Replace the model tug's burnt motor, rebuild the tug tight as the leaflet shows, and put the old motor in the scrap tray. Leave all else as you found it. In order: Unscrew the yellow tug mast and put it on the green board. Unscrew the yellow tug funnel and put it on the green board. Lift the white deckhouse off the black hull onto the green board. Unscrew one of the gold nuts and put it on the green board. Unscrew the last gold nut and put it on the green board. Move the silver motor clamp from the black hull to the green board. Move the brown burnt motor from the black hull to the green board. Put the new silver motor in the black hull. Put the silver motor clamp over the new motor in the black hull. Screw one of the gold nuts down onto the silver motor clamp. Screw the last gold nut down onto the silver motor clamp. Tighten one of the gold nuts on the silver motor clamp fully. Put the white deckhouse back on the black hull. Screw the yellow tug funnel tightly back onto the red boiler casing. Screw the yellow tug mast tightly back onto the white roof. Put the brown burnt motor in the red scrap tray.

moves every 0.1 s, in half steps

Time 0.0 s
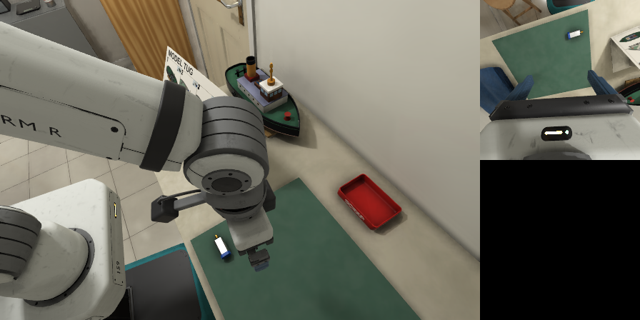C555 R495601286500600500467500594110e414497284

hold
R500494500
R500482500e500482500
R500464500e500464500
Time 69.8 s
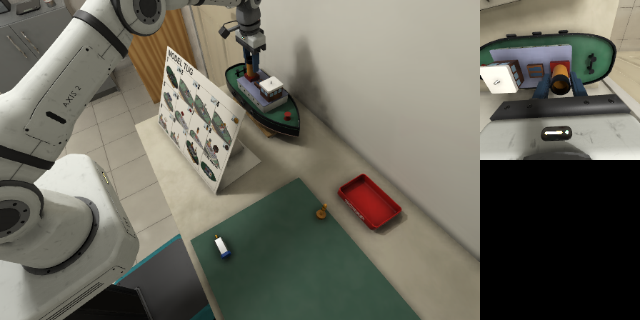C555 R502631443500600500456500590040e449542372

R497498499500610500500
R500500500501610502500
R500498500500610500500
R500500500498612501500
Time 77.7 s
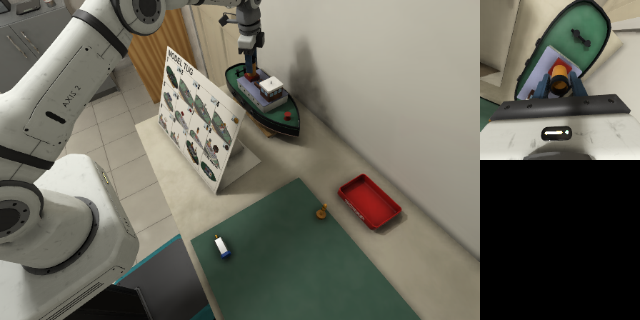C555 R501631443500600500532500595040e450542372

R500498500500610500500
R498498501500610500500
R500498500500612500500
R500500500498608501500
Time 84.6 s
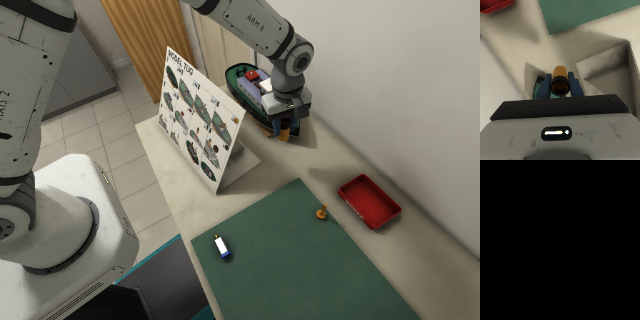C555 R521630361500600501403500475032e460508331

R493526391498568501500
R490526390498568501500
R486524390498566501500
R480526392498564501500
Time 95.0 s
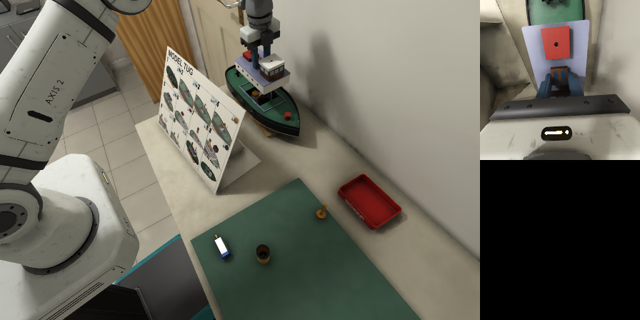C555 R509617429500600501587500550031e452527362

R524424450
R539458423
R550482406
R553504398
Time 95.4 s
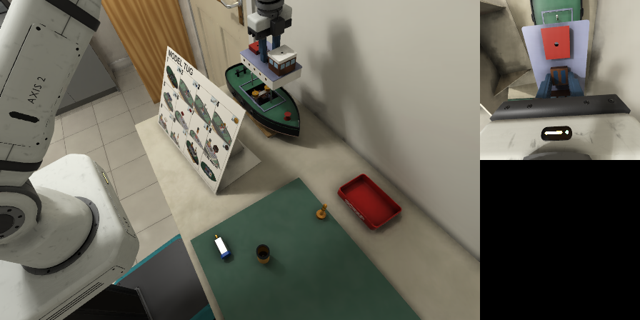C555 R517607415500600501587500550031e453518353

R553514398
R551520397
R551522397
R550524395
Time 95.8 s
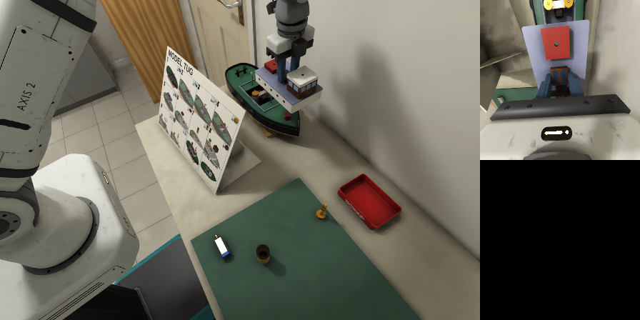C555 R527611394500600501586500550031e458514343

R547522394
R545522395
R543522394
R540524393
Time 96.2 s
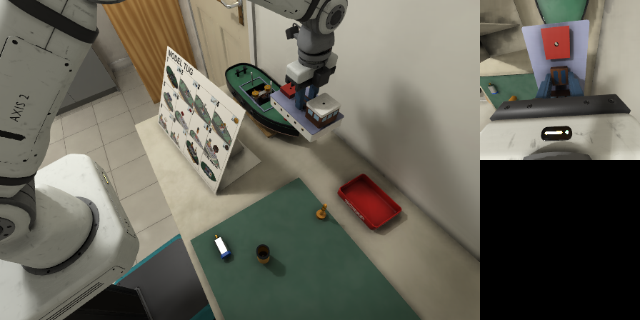C555 R537616372500600501586500550031e464513333

R538524391
R535524390
R533522391
R531524390
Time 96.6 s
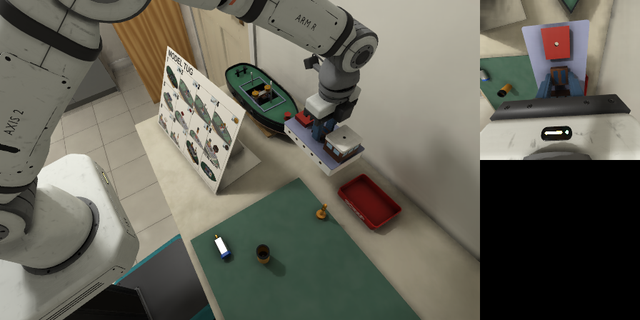C555 R543621352500600501586500550031e469514322

R528524389
R528522389
R525522387
R521524387
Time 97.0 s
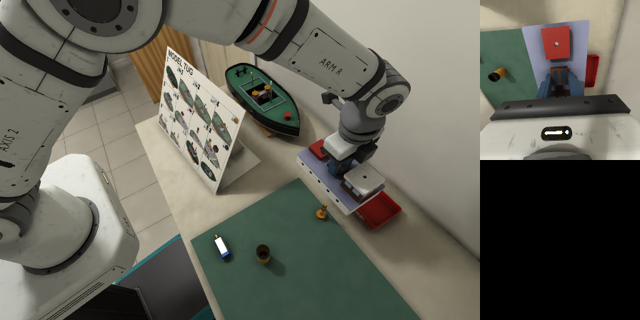C555 R549626326500600501586500550031e473515311

R518524386
R517522387
R517522387
R515526387
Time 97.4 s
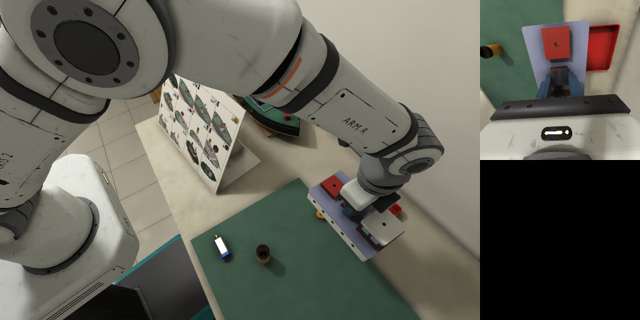C555 R553632303500600501586500550031e477518299

R514532390
R513542394
R511556401
R510574419
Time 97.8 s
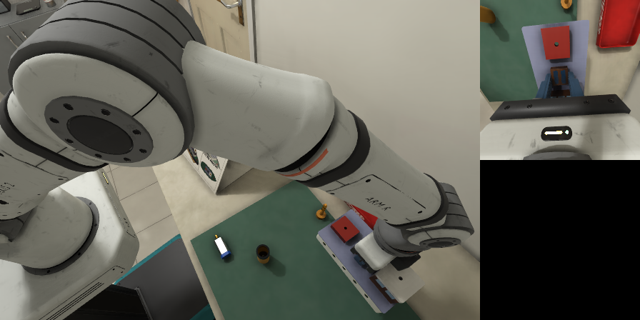C555 R555641281499600501586500550031e481525287

R507586440
R505582468
R502566489
R500542500
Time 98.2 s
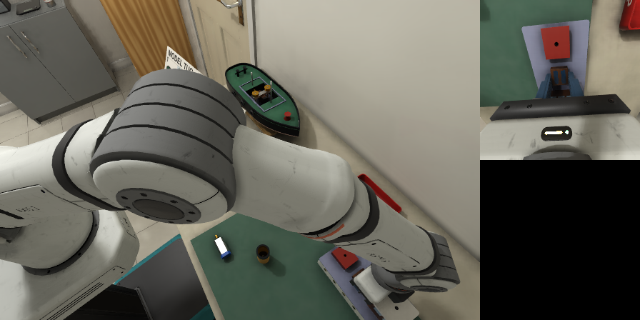C555 R556657272499600500586500550031e487537282

R498524501
hold
hold
R502500499500500500500
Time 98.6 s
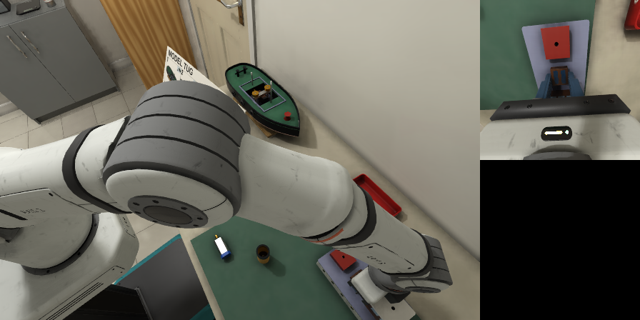C555 R556659272499600500586500550031e487539282

hold
hold
hold
R500498500
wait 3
R500498500500500500521
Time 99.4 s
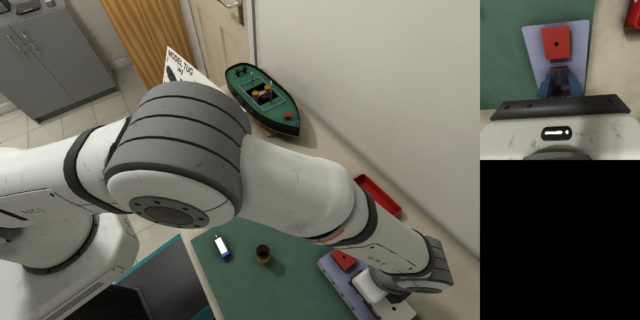C555 R556659272499600500586500550031e487539282

R500500500
hold
hold
hold
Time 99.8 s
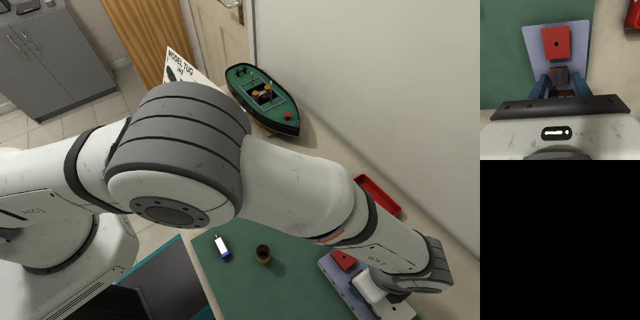C555 R557659272499600500586500550052e487539282

hold
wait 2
R497490503
R495478508500502500488
R489462534500504500500
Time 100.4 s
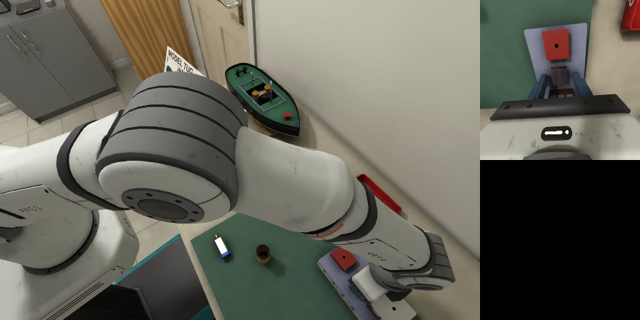C555 R556656274500600500587500549049e487537283

R481456563500508500500
R476460588500510500500
R471470603500512500500
R469476610500514500500
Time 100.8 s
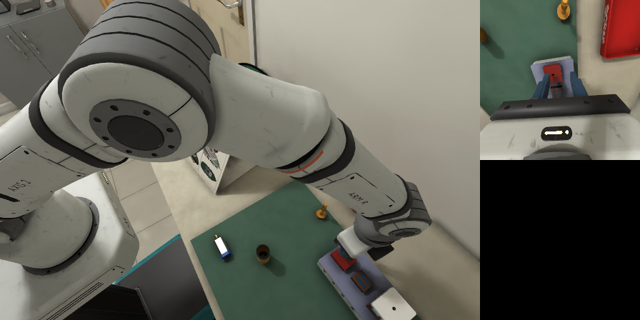C555 R552650289500600500590500544040e483528292

R469476610500514500500
R469476610500514500500
R469478610501514502500
R469478610501514502500
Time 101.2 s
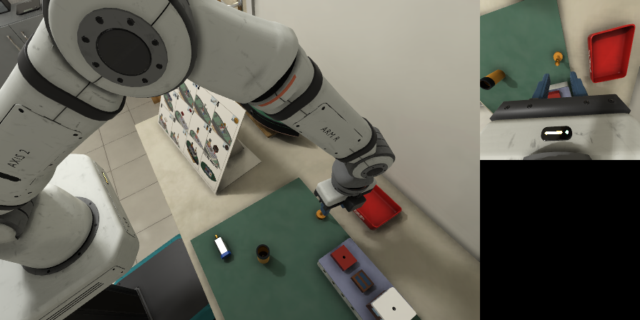C555 R546645312500600500594500534040e479521305

R469476610500514500500
R469476610500514500500
R469478610500514500500
R471478610503514501500
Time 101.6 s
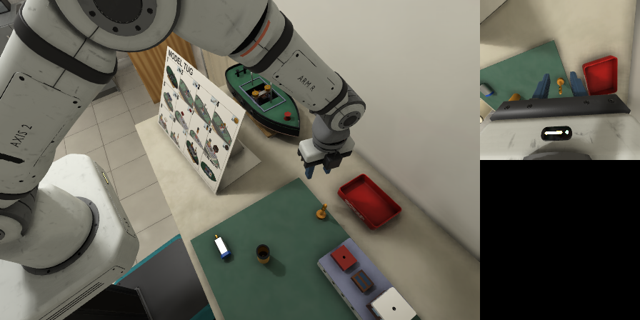C555 R540640335500600499597500525040e474518317

R469476610502512499500
R469476610500512500500
R469476610500514500500
R471478610501514502500
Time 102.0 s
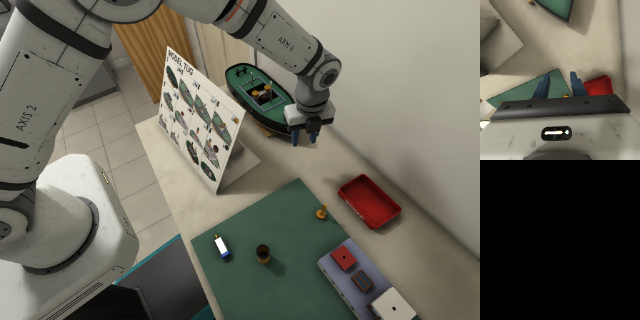C555 R533635361500600500599500514040e468517329

R469476608501514502500
R469476610502514499500
R469476610502514499500
R469478610500512500500
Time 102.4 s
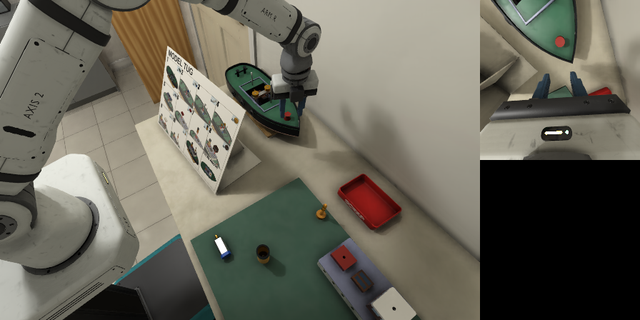C555 R527630384500600500600500504040e464518340

R471478610500512500500
R469478610500514500500
R469478610500514500500
R469482610500514500500
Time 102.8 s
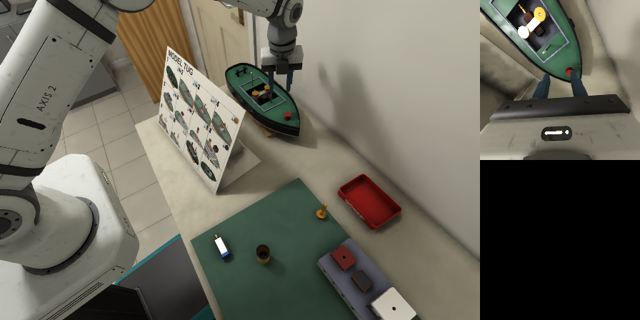C555 R521625407500600499600500494040e459523351

R469490610502514499500
R471504608502514499500
R473520602502512499500
R479544579501510502500
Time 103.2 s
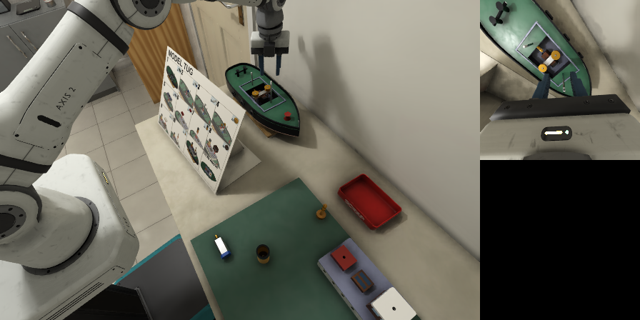C555 R516626426500600500599500486040e457535362

R486562553
R494560524
R498544507502500499500
R500522500
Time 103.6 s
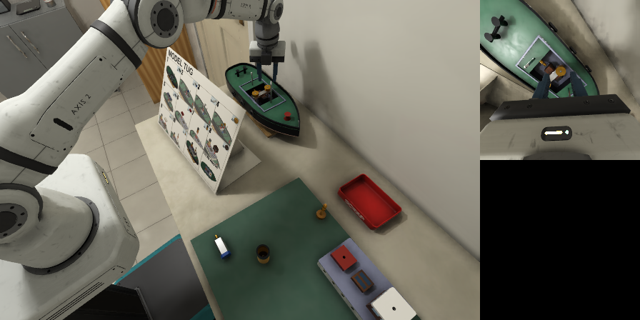C555 R514638433499600500599501483040e457546368

hold
hold
hold
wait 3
R501510497
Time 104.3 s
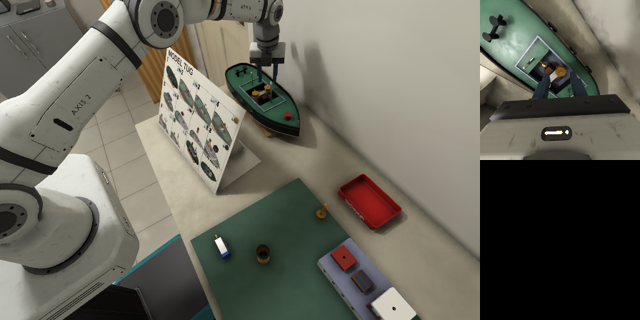C555 R515639433500600500599501483040e457546368

R501520497
R501530497499502498500
R502532499
R499528498500500500500
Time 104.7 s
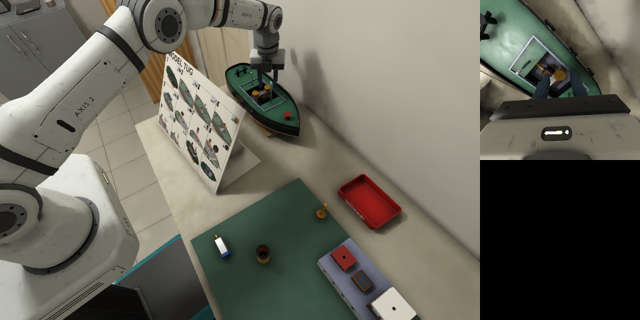C555 R515645433500600500598500482040e458549368

R500520500
R500510500
hold
hold
R500498500500500500472
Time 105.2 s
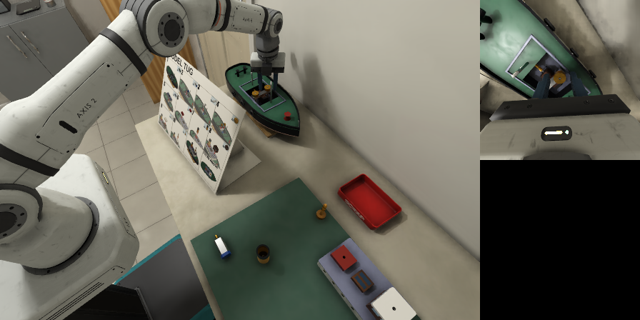C555 R515647433500600500599500483040e458551368

hold
hold
hold
hold
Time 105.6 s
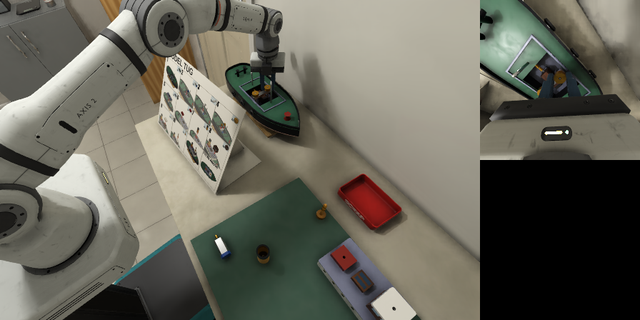C555 R515647433500600500599500483024e458551369

hold
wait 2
R500500500500474500500
R500500500500444500500
R499500498500416500500
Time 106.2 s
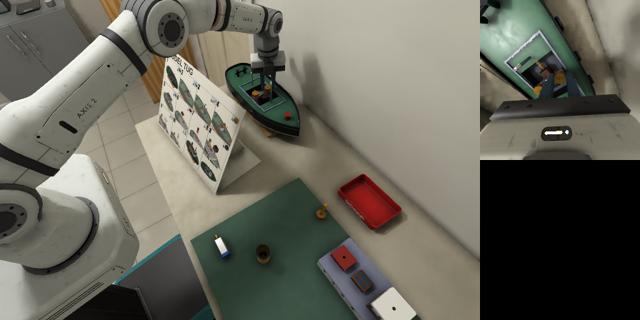C555 R515647433500600500600500501023e458551369

R499500498502400499500
R500500500502392499500
R500500500500388500500
R500500500500388500500
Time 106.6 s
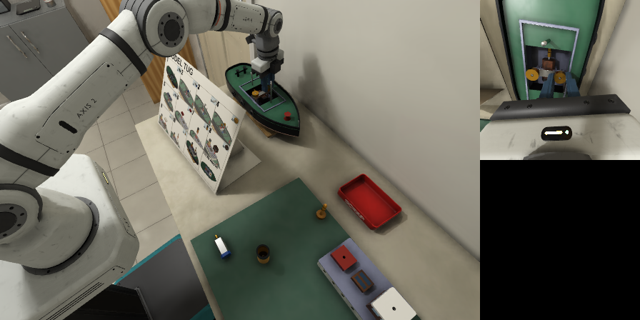C555 R515647433500600500566500575022e458551369

R500500500500388500500
R499500498500388500500
R499500498500388500500
R499500498500390500500
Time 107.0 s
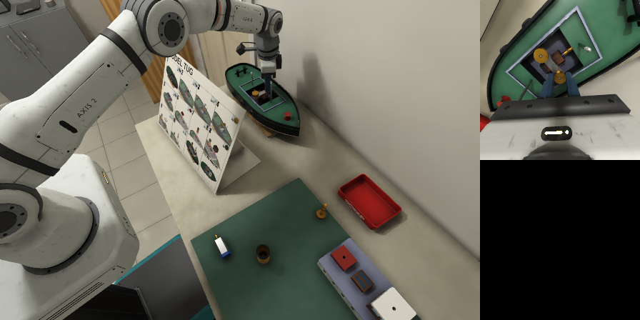C555 R515647433500600500503500600022e458551369

R499500498502390499500
R499500498502390499500
R499500498500390500500
R499500498500390500500
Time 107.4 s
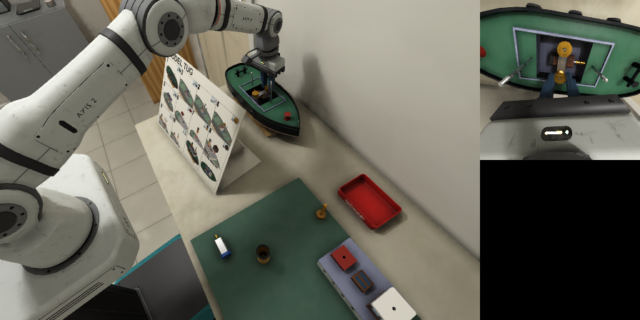C555 R515647433500600500425500566022e458551369

R499498498500390500500
R499500498500388500500
R499500498500388500500
R499500498500390500500
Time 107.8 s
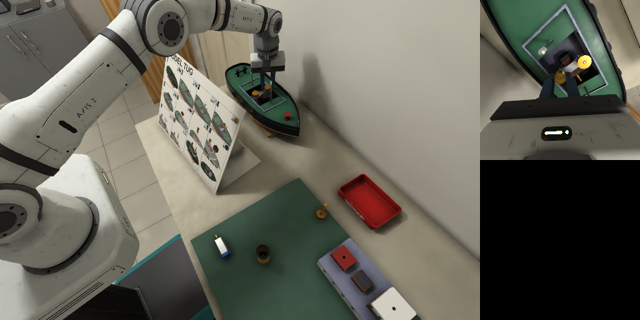C555 R515647433500600500400500493022e458551369

R499500498500390500500
R499500498500390500500
R499500498500390500500
R501500497500390500500
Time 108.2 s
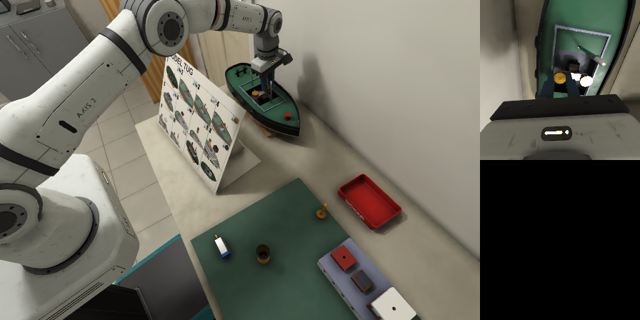C555 R515647433500600500434500425022e458551369

R501498497500388500500
R501500497500388500500
R501500497500392500500
R501500497500408500500
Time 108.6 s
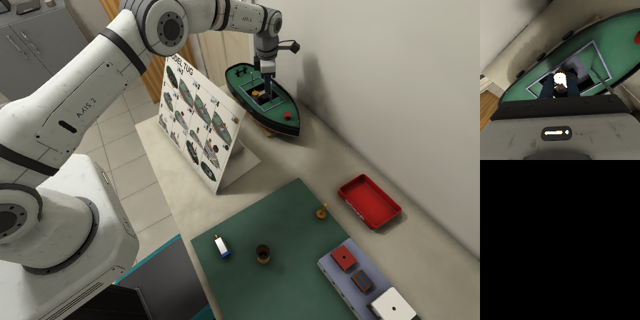C555 R515647433500600500506500400022e458551369

R501498497500428500515
R502500499500458500510
hold
R498500501
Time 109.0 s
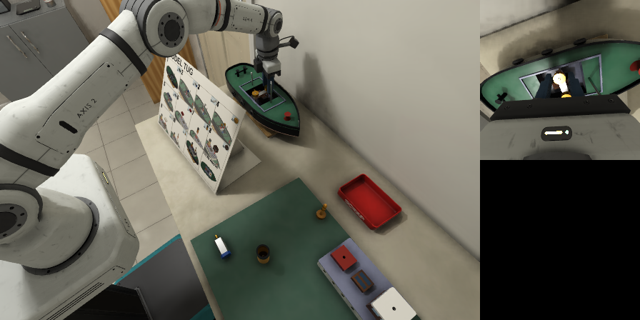C555 R515647433500600500531500405032e458551369

R498498501
hold
hold
hold
R500500500500526500500
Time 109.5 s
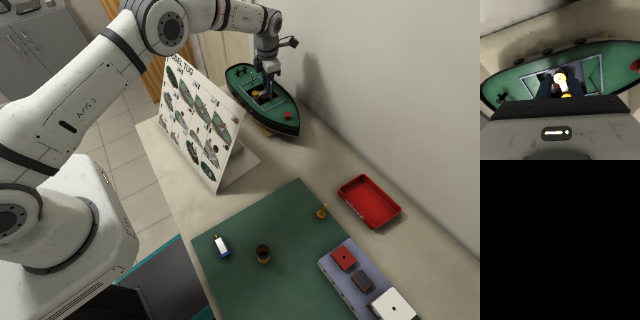C555 R515647433500600500529500404032e458551369

R500498500500554500500
R499498498500582500500
R499498498500600500500
R500500500500608500500
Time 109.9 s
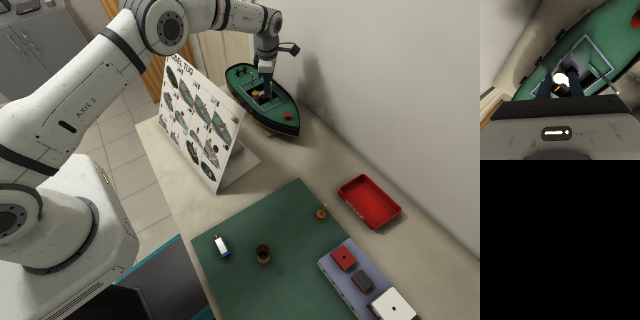C555 R515647432500600500469500405032e458550368

R500500500500610500500
R500500500500610500500
R500498500500610500500
R500500500500610500500
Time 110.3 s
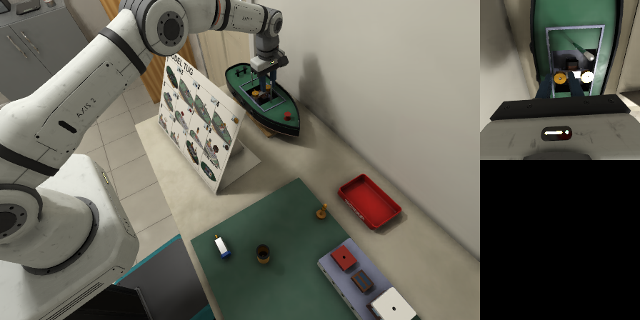C555 R515647433500600500411500454032e458550368

R499500498500612500500
R499500498500612500500
R500498500500610500500
R498500501501610502500
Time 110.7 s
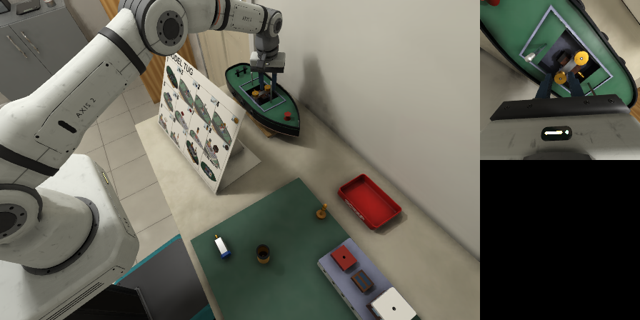C555 R515647433501600500405500531032e458550368

R498500501501610502500
R500498500498610501500
R500498500498610501500
R500500500500610500500
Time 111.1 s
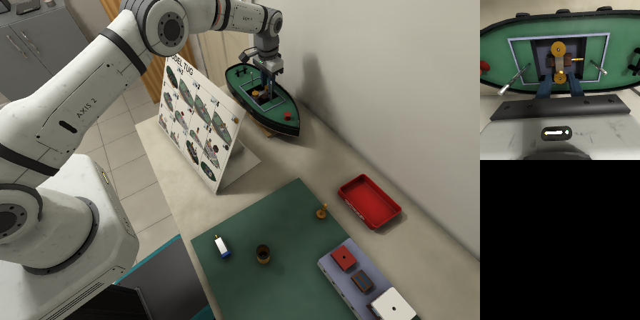C555 R515647433500600500455500589032e458551369

R500500500500610500500
R499498498500610500500
R499500498500612500500
R500500500500612500500
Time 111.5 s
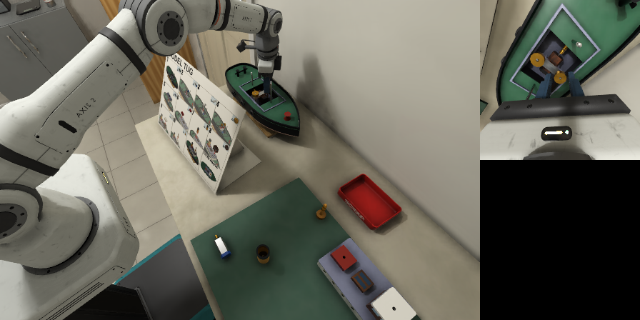C555 R515647433500600500532500595032e458550368

R500500500500610500500
R500500500500610500500
R500498500500610500500
R500498500500610500500
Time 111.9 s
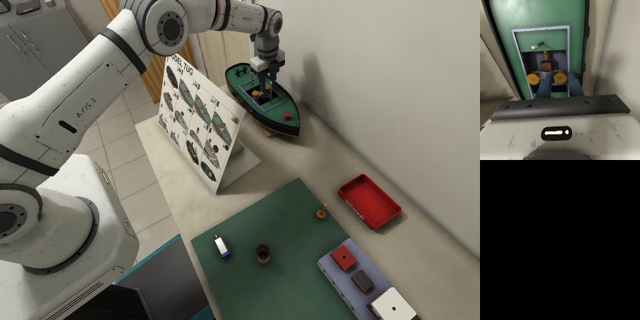C555 R515647433500600500585500553032e458550368

R500500500500608500500
R500500500500594500500
R497500499500572500500
R499498498500540500500
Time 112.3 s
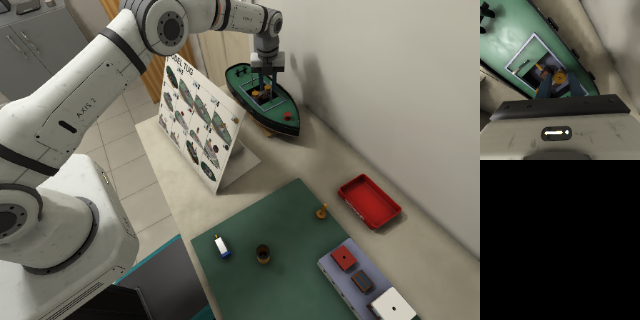C555 R515647432500600500599500485032e458550368

R500498500500516500500
hold
R500500500500500500484
hold
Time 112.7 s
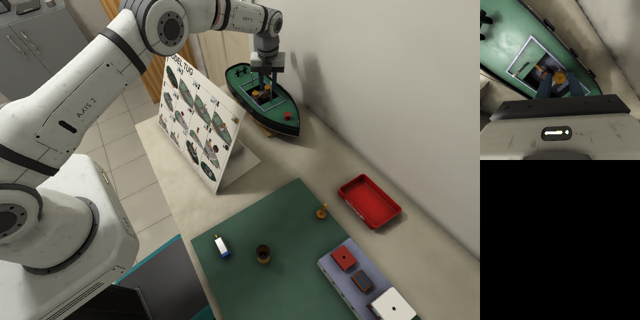C555 R515647433500600500598500482032e458550368

hold
hold
R500500500
hold
R500500500500494500500
